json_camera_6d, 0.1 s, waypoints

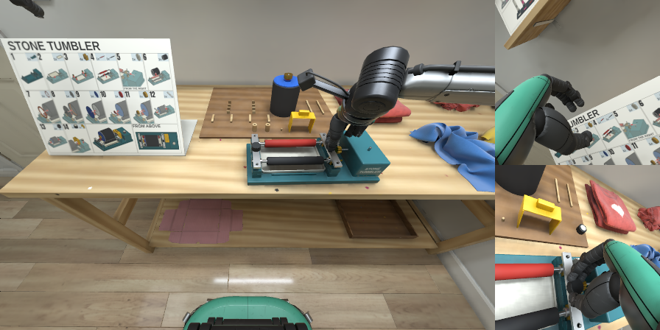R 219 -59 434, -1 65 76, 54 -64 55, 14, tips 9 29 123, 23 54 124, 6 61 126, -10 43 56, -22 41 51. L -335 -271 258, -9 20 98, 15 97 -18, 38, tips 15 -20 125, 24 -73 125, 6 -73 125, -10 -40 66, -21 -39 59. Base. Head 0 34. Camera 374, 0 -65 -76
{"right": {"position": [0.219, -0.059, 0.434], "rotation": [-0.842, -0.415, 0.343, 0.539, -0.640, 0.548], "gripper": 0.014, "thumb": [0.009, 0.029, 0.123], "index": [0.023, 0.054, 0.124], "middle": [0.006, 0.061, 0.126], "ring": [-0.010, 0.043, 0.056], "little": [-0.022, 0.041, 0.051]}, "left": {"position": [-0.335, -0.271, 0.258], "rotation": [0.984, -0.130, 0.120, 0.151, 0.972, -0.182], "gripper": 0.038, "thumb": [0.015, -0.020, 0.125], "index": [0.024, -0.073, 0.125], "middle": [0.006, -0.073, 0.125], "ring": [-0.010, -0.040, 0.066], "little": [-0.021, -0.039, 0.059]}, "base": [0.000, 0.000, 0.000], "head": [0.001, 0.600]}

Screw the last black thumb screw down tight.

{"right": {"position": [0.221, -0.057, 0.433], "rotation": [-0.827, -0.431, 0.362, 0.563, -0.628, 0.537], "gripper": 0.001, "thumb": [0.027, 0.052, 0.115], "index": [0.021, 0.046, 0.121], "middle": [0.006, 0.044, 0.118], "ring": [-0.011, 0.042, 0.056], "little": [-0.021, 0.042, 0.051]}, "left": {"position": [-0.333, -0.271, 0.258], "rotation": [0.985, -0.128, 0.116, 0.148, 0.972, -0.183], "gripper": 0.039, "thumb": [0.015, -0.020, 0.125], "index": [0.024, -0.073, 0.125], "middle": [0.006, -0.074, 0.125], "ring": [-0.010, -0.040, 0.066], "little": [-0.021, -0.039, 0.059]}, "base": [0.000, 0.000, 0.000], "head": [0.001, 0.600]}
